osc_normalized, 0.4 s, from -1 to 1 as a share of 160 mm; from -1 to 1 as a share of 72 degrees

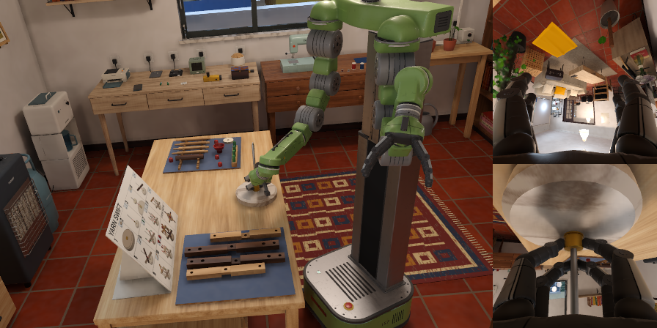R 449 -166 60, -5 -70 -72, 100 -7 0, 22, tips 18 -21 147, 18 17 144, -18 5 141, -18 -5 141. L 394 576 469, 54 47 -70, -65 76 0, 126, tips 18 74 147, 18 -74 147, -18 -74 147, -18 74 147. Base. Camera 1060 1239 1032, -33 -80 -50, -90 42 -7

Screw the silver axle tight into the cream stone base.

[0.000, 0.000, 0.000, 0.000, 0.000, 0.000, 0.60, -0.005, -0.183, 0.084, 0.006, 0.187, 0.073, 0.000, 0.114, 0.058, 0.000, -0.114, 0.059, -0.003, -0.002, 0.002, 0.000, 0.000, 0.000, -1.00, 0.000, 0.000, 0.000, 0.000, 0.000, 0.000, 0.000, 0.000, 0.000, 0.000, 0.000, 0.000, 0.000, 0.000, 0.000]
